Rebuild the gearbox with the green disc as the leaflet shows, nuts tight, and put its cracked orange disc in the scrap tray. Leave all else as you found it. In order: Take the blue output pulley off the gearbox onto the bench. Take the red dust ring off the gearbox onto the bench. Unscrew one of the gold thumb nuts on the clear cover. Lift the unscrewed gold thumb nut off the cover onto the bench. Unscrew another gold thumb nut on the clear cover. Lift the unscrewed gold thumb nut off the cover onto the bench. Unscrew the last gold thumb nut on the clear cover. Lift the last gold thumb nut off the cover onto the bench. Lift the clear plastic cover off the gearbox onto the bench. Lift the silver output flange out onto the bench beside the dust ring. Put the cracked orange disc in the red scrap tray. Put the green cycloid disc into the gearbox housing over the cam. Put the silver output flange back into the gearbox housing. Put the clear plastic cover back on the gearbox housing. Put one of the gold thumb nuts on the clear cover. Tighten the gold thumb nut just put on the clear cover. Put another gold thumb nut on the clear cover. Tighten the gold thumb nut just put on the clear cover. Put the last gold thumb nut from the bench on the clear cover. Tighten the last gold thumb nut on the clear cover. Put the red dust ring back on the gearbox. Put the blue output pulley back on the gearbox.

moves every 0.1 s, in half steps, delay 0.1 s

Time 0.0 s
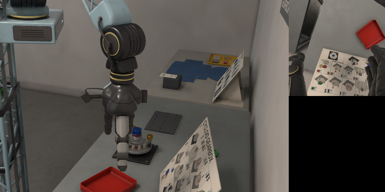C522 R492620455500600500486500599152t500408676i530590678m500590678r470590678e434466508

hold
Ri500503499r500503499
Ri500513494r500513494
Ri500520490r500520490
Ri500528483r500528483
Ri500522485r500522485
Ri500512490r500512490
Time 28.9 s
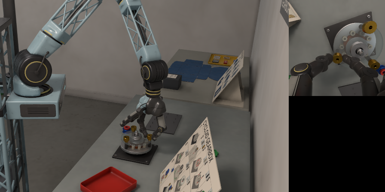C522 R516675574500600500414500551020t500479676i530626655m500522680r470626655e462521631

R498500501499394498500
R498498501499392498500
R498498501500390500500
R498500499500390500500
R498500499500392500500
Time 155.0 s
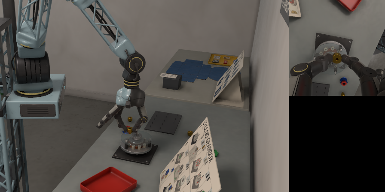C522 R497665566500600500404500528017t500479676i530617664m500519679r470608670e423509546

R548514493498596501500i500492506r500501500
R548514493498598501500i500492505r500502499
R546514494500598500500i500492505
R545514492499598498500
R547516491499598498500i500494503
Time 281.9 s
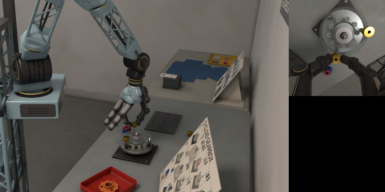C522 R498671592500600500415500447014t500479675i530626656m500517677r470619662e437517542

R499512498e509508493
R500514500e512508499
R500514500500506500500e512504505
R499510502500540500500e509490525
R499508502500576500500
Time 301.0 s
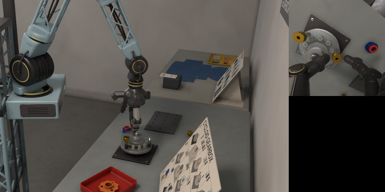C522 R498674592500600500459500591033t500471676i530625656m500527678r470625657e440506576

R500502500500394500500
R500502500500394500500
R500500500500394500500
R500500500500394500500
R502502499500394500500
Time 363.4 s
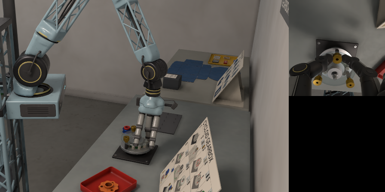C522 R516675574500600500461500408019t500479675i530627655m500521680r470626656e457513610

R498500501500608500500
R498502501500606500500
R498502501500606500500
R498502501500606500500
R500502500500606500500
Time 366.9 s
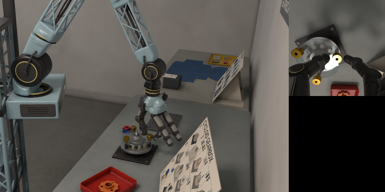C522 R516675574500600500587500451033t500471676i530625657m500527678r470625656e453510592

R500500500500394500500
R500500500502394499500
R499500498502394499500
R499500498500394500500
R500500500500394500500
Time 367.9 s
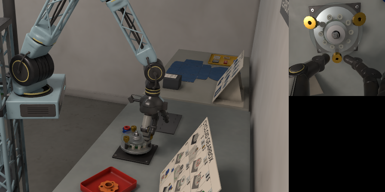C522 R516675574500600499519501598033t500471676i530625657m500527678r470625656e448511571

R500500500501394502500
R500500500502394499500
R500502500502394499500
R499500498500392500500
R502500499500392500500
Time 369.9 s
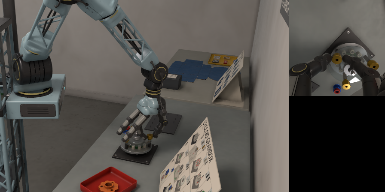C522 R516675574500600500409500458022t500477676i530626656m500522679r470626656e444524538

Rt500505499m500492499
Rt500506499m500491498
Rt500508498m500490497
Rt500509497m500489496
Rt500510496
Rt500511495
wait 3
R498500501500540500500
R498500501500580500500
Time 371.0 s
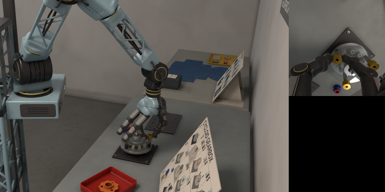C522 R516676574499600500406499465018t500479676i530626656m500521679r470626656e444523539

R498498501499604498500
R498498501499608498500
R498498501500608500500
R498498501500608500500
R498500501500608500500
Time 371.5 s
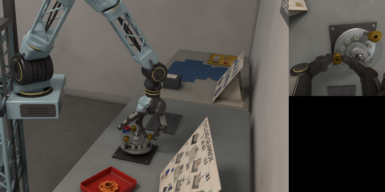C522 R516676574500600500416500554019t500479676i530626656m500521679r470626656e446516553

R499498502498608501500
R499498502498606501500
R499498502500606500500
R498498501500606500500
R500500500500608500500
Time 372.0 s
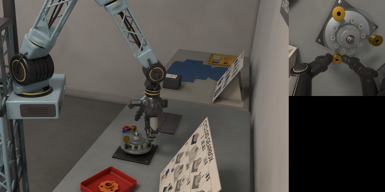C522 R515676574500600500495499600019t500479676i530626656m500521679r470626656e448513566

R501498502498608501500
R501498502498608501500
R501498502498606501500
R501498502498606501500
R500498500498606501500
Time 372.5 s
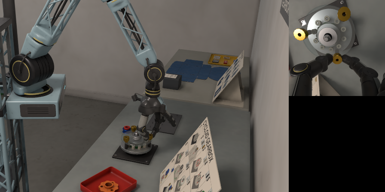C522 R515676574499600500584501555019t500479676i530626656m500521679r470626656e450511578

R500498500500606500500
R500498500499606498500
R500498500498606501500
R500500500498608501500
R500500500498608501500
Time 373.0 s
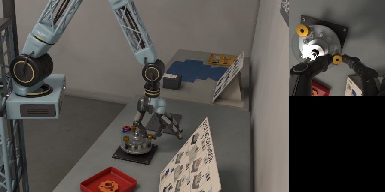C522 R515676574500600500596500473019t500479676i530626656m500521679r470626656e452510589

R500498500500606500500
R500498500500606500500
R499498498500606500500
R498498499500606500500
R498500499501606502500
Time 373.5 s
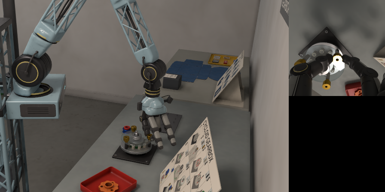C522 R516676574500600500535500406019t500479676i530626656m500521679r470626656e454511599

R498500499501606502500
R498498501498606501500
R498498501498608501500
R498500501500608500500
R498500501501606502500
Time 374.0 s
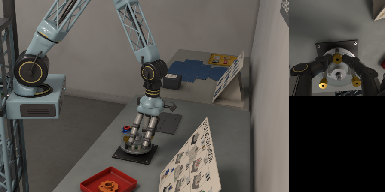C522 R516676574500600500437500423019t500479676i530626656m500521679r470626656e457513611

R496498501501606502500
R496500501500606500500
R496500501500606500500
R496500501500606500500
R496500501499606502500e512520551
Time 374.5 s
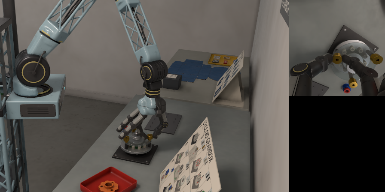C522 R516676574500600500400500496019t500479676i530626656m500521679r470626656e460518624

R497500503501608502500
R499500502500608500500
R497500503500602500500
R499498502500568500500
R499500502
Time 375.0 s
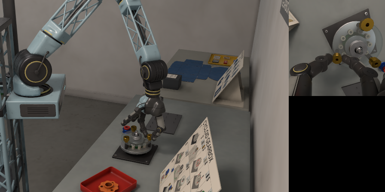C522 R516675574500600500432500573019t500478676i530626656m500520679r470626656e463524636

R499500502500504500500
R499500502
hold
Rt500501500m500496499
R499498502t500501500m500499500e502508514
R499498502501480502500t500499500m500501500e500504508
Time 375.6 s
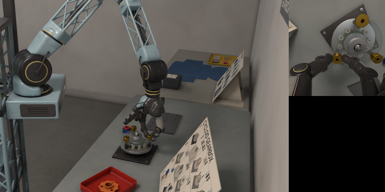C522 R516675574500600500434500575020t500478676i530626656m500521680r470626656e463524637

R499498502500442500500
R500496500500410500500t500500499m500501500
R498496499500396500500t500500499m500502500
R501498502500392500500t500497499m500505500
R501498502500392500500t500493499i500499501m500507499r500499501
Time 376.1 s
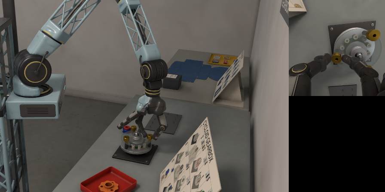C522 R515675574500600500403500522024t500475676i530626656m500523680r470626656e461519628

R500498500500392500500t500493500m500505499
R500498500500394500500t500497500m500502499
R500500500502394499500
R500500500502394499500t500501500
R500500500500394500500
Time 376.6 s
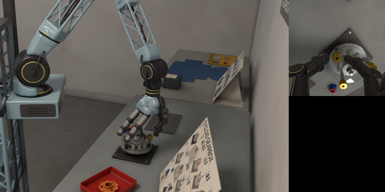C522 R515675574500600500432500427034t500470675i530625657m500528679r470625656e457514614

R500498500500394500500
R498500501500394500500
R499500498502394499500
R498500501502394499500
R500498500500392500500
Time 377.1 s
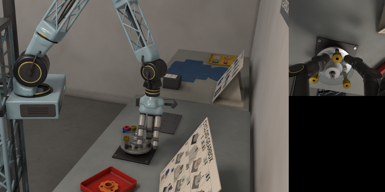C522 R515675574500600500510500400034t500470675i530625657m500528679r470625656e455511603

R498498501500392500500
R500500500500394500500
R499500498502394501500
R499500498501394502500
R499500498500394500500m500499500
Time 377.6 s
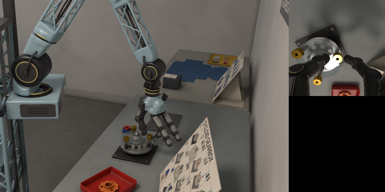C522 R515675574499600500587500450033t500471675i530625657m500528679r470625656e453510592

R498500501502394499500
R500500500502394499500
R499500498500394500500
R500500500500394500500
R500500500500394500500
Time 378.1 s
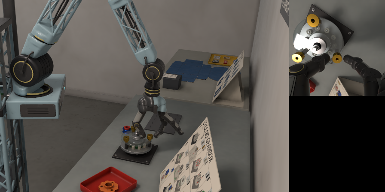C522 R515675574500600499591500541032t500471675i530625657m500527678r470625656e450510582

R499500498500394500500
R499502498501394502500
R500500500501394502500
R502500499502394499500
R500500500502394499500
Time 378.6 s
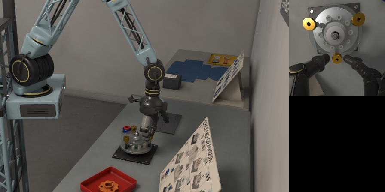C522 R515675574499600499521501598032t500471675i530625657m500527678r470625656e448511571

R500500500500392500500
R500500500500392500500
R500500500500394500500
R499500498500394500500
R500502500500394500500
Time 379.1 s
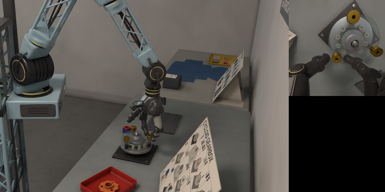C522 R515675574500600499426500567032t500471675i530625657m500527678r470625656e446514559

R500502500502394501500
R500502500502394501500
R502502499500398500500
R500502500500410500500e494522448
R499502502500422500500
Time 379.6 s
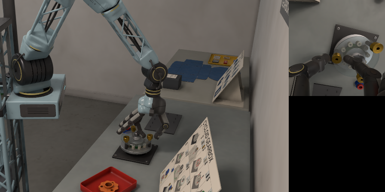C522 R516675574500600499401499484032t500471675i530625657m500526678r470625656e445520545

R500502500502440499500e491526446
R500502500500468500500
hold
R501500502500500500500
hold
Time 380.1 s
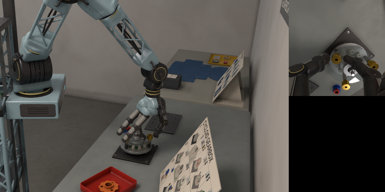C522 R516676574500600500410499457032t500471675i530625657m500526678r470625656e444523539

hold
Rt500506501i500501499m500493500r500501499
Rt500508501m500494501
Rm500494500
Rt500505500m500493500
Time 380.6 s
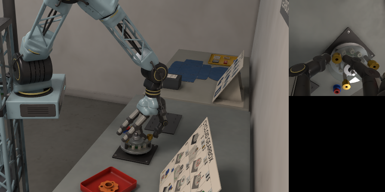C522 R516676574500600500410500457022t500476676i530626656m500522679r470626656e444523539

Rt500505499m500492499
Rt500507498
Rt500508497m500490497
Rt500510496m500489496
Rt500511496
Rt500512495
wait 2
R498498499500540500500
R498498499500580500500
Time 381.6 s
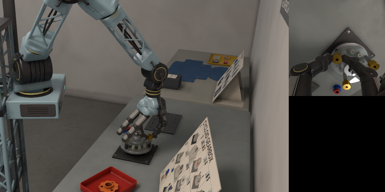C522 R516676574499600500406499465018t500478676i530626656m500520679r470626656e444522540

R498498501499604498500
R498500501499608498500
R498498501500610500500
R498498501500608500500
R498498501500608500500
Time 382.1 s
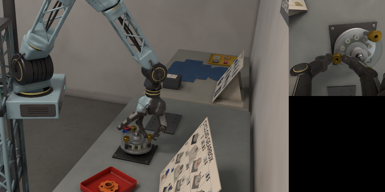C522 R516676574500600500421500562018t500478676i530626656m500520679r470626655e446516554

R498498501498608501500
R498500501498608501500
R498498501500608500500
R498498501500608500500
R498498501500608500500
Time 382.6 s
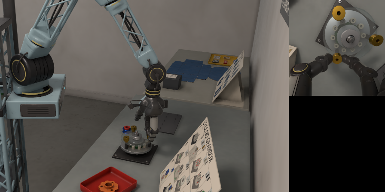C522 R516676574500600500495500600019t500479676i530626656m500521679r470626655e449513566

R499498502498608501500
R498498501498608501500
R499498502498608501500
R499498502500608500500
R499498502500606500500
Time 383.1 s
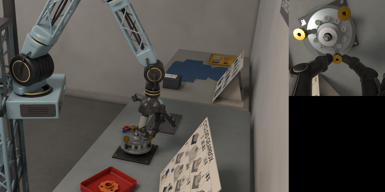C522 R515676574500600500578500562019t500479676i530626656m500521680r470626655e451511578

R500498500498606501500
R501498502498606501500
R501498502498608501500
R500498500500608500500
R501498502500608500500
